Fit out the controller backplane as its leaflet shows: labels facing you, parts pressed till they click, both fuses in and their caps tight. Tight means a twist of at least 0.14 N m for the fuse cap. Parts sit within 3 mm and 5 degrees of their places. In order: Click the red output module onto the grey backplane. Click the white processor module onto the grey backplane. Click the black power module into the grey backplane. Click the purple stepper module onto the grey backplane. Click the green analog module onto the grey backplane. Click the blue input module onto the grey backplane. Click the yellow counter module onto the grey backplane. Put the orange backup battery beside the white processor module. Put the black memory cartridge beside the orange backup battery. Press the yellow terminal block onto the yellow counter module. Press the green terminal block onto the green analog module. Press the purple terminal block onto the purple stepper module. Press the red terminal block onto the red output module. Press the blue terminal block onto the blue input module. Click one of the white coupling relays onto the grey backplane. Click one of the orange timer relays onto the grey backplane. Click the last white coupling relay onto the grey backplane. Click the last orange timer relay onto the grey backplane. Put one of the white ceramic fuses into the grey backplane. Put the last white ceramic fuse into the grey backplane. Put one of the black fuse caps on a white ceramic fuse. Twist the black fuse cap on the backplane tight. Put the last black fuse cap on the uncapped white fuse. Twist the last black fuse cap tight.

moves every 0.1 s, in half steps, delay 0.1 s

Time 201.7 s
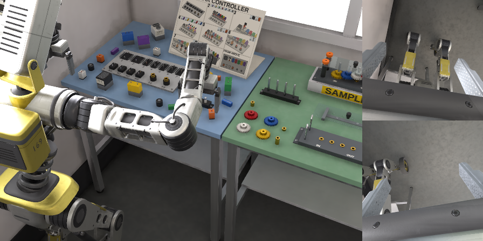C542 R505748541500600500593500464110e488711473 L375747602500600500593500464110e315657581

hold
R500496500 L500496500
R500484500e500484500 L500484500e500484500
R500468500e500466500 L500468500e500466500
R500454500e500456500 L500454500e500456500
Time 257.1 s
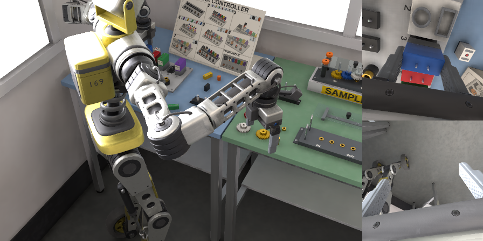C542 R545722476500600500537500407110e484685441 L450791693500600500550500587055e382724671

L499516501
L501516501
L501516501
L500516500
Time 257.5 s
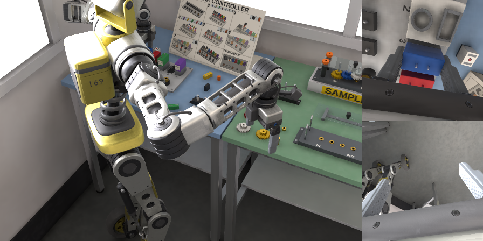C542 R544722475500600500537500407110e484684441 L450794694500600500549500587055e383724672

L500520500
L500524500
L500526500500500500500
L500522500
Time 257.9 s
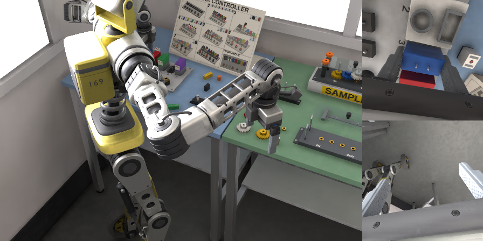C542 R544722475500600500537500407110e484684441 L450795693500600500549500587055e384724672

hold
L499514501
L500504500
L500500500
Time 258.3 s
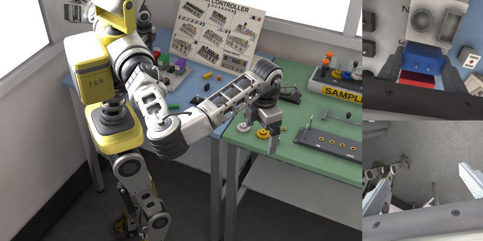C542 R544722475500600500537500407110e484684441 L450795693499600500549500587055e384724672

L501496501
hold
hold
L501496501500500500515
L501496501500500500510
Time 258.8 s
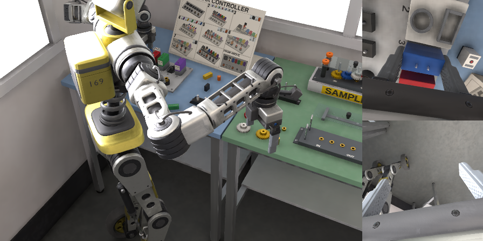C542 R545722476500600500537500407110e484685441 L450795694500600500549500587060e383724672

L499496499
L497478497500502500500
L499456493499504499500
L499440479496516496500
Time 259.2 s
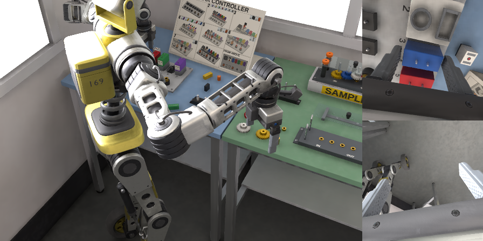C542 R545722476500600500537500407110e484685441 L450792694500600500550500587065e383724672

L496438459493532490500
L492456432485552484500
L488478408477570480508e465530450
L485496394472584480500e471528456
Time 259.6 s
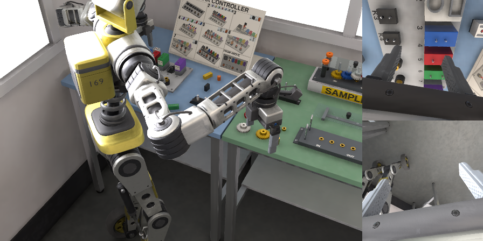C542 R544722476500600500537500407110e484685441 L449781683508599491572501569065e377725667

L484506387469588483500e480510474
L480510382465588490500
L475510384463588494500
L475508392463586500500
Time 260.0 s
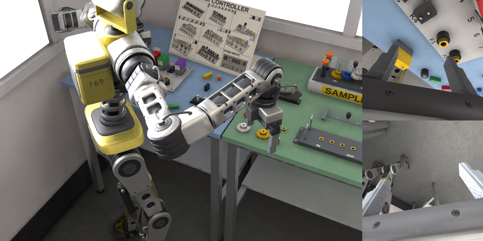C542 R544722476500600500537500407110e484685441 L445782659504593464599501512073e373728661

L475508404467578504500
L479506428475560506500
L483504452483540506500
L490502476490520504500
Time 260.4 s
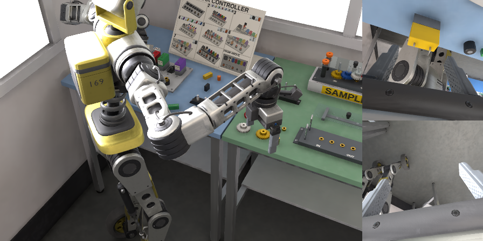C542 R545722476500600500537500407110e484685441 L441783640479584449592500462073e380724669

hold
hold
L499512493
L496526487501498501500
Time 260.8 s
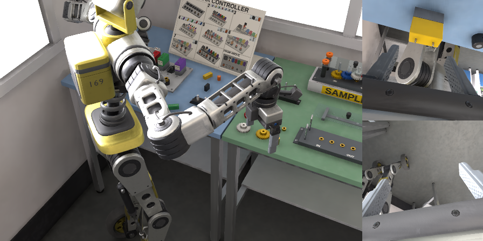C542 R544722476500600500537500407110e484685441 L440783638475582448590500457073e383723672

L496544487
L497554491
L499548496
L500536500
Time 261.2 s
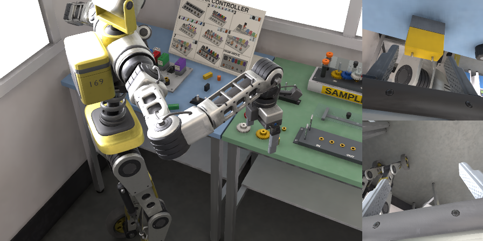C542 R545722476500600500537500407110e484685441 L439793636475582448590501457073e384726672

L500520500
L500506500500500500460
L500500500500500500460
L500500500501500499460
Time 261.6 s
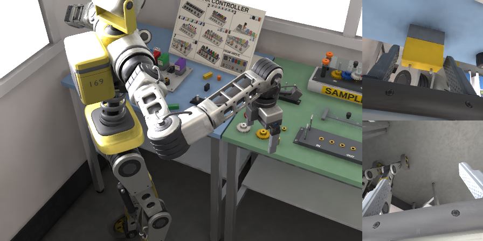C542 R545722476500600500537500407110e484685441 L439796636475582448590501457057e385728671

L500500500501500499490
L501496501500500500490
L504480504500496500490
L508460509500490500500
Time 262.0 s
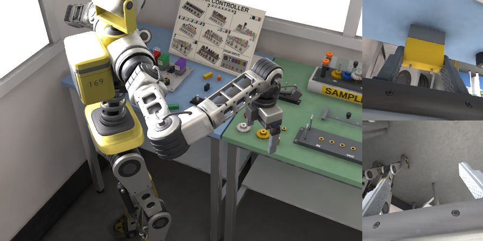C542 R545722476500600500537500407110e484685441 L439796636475582448591500458055e385728671

L523450520500474500500
L541450536500458500500
L559450551497440500500
L572452564497428500500
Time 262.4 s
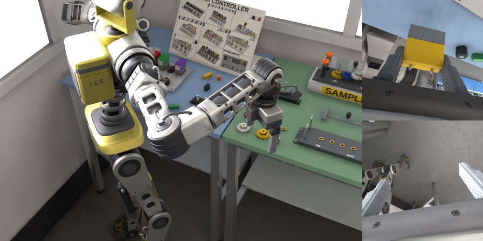C542 R545722476500600500537500407110e484685441 L446786642488582444598500480055e382725670

L577456573500422500500
L579462574501420499500
L579468577500418500500
L577474578500420500500
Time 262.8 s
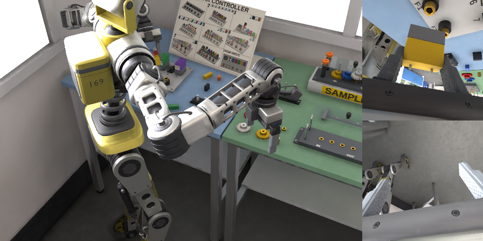C542 R545722476500600500537500407110e484685441 L462777657521582447593500537055e381728668

L570490571500428500500
L558510561501436499500
L546540550501448499500
L538560541501460499500
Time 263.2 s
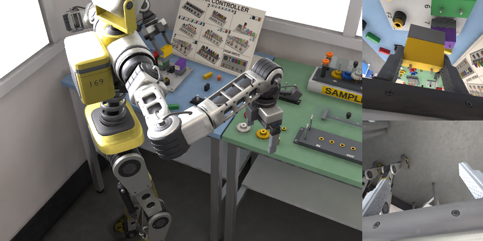C542 R545722476500600500537500407110e484685441 L475776672544582463563500577055e383731668

L524562527501474501500
L510548513501486501500
L503526503
hold
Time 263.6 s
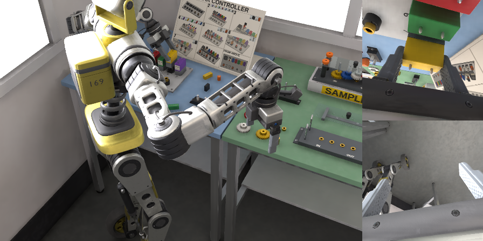C542 R545722476500600500537500407110e484685441 L480787677550582472549500587055e385736667

hold
hold
L499514499
L499526499
L499526499
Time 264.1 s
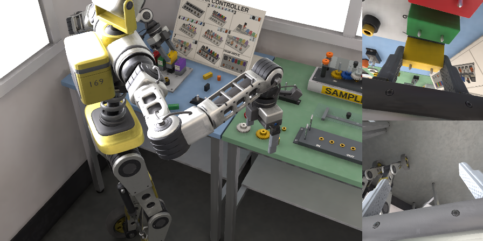C542 R545722476500600500537500407110e484685441 L480788677550582472549500587055e386736666

L499520499
L500516500
L500518500500500500500
L500520500
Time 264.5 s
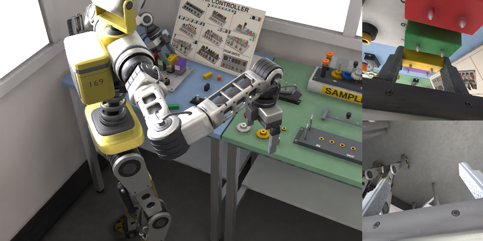C542 R544722475500600500537500407110e484685441 L480793677550582472549500587055e386738666

L500524500
L500530500
L500528500
hold
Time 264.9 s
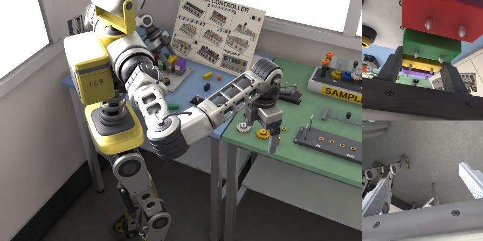C542 R544722475500600500537500407110e484685441 L480794677550582471550500587055e387739665

hold
L499520499
L499512499
L500506500
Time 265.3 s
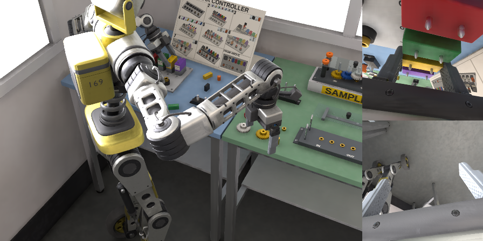C542 R544722475500600500537500407110e484685441 L480794677550581471550500587055e387739665

L500502500
Le499492504
hold
hold
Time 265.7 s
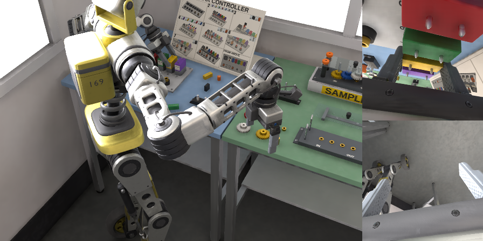C542 R544722476500600500537500407110e484685441 L480794677550582471550500587055e386738666

hold
L500500500
L500498500
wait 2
L500498500501500499514
L500498500501500499510
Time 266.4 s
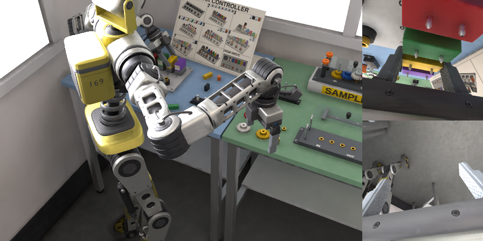C542 R545722476500600500537500407110e484685441 L480794677550582471549500587060e386738666

L499496499
L501480499499502501500
L506462497500504503500
L523446489504508507500
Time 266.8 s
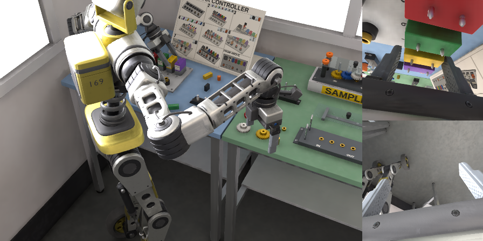C542 R544722476500600500537500407110e484685441 L480791676550582471550500586065e386737666

L540444483508510511500
L552460479508514514500
L554480478510516516500e575488544
L555490479511518517468e585520523
